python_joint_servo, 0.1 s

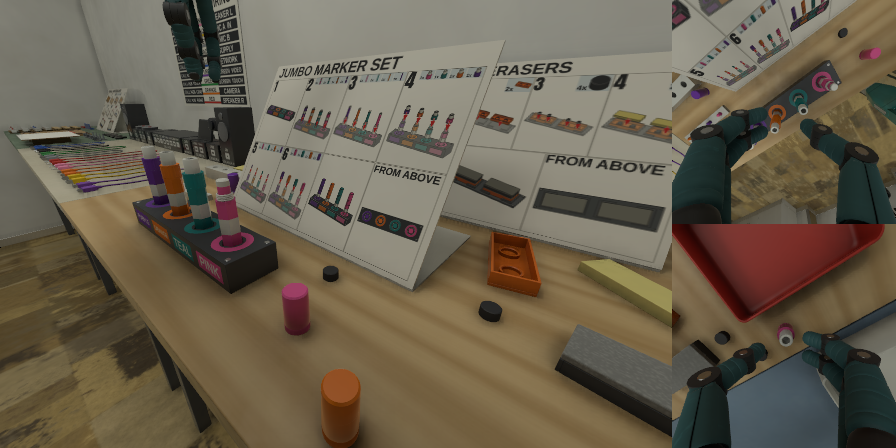R joints 99 60 -87 58 -79 79 -132, 625 -347 67, 0 0 -100, 87 -50 0, 40, tips 0 -29 145, 12 28 146, -12 28 146. L joints 116 114 -85 113 -71 95 -106, 370 449 242, 0 0 -100, -64 -77 0, 36, tips 0 27 145, 12 -26 147, -12 -26 147. Torso joints 435. Base. Head 40 25. Camera 174 59 205, 70 58 -42, 64 -77 0
right.servo_j([1.732, 1.047, -1.510, 1.008, -1.373, 1.372, -2.299])
right.gripper.move(0.040)
right.move_thumb(0.000, -0.029, 0.145)
right.move_index(0.012, 0.028, 0.146)
right.move_middle(-0.012, 0.028, 0.146)
left.servo_j([2.017, 1.989, -1.485, 1.964, -1.237, 1.660, -1.850])
left.gripper.move(0.036)
left.move_thumb(0.000, 0.027, 0.145)
left.move_index(0.012, -0.026, 0.147)
left.move_middle(-0.012, -0.026, 0.147)
torso.move(0.435)
base.move(0.000, 0.000, 0.000)
head.move(0.697, 0.429)

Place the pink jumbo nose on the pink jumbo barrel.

right.servo_j([1.698, 1.024, -1.500, 0.984, -1.387, 1.348, -2.504])
right.gripper.move(0.041)
left.gripper.move(0.035)
left.move_thumb(0.000, 0.026, 0.146)
left.move_index(0.012, -0.027, 0.147)
left.move_middle(-0.012, -0.025, 0.147)
head.move(0.695, 0.429)
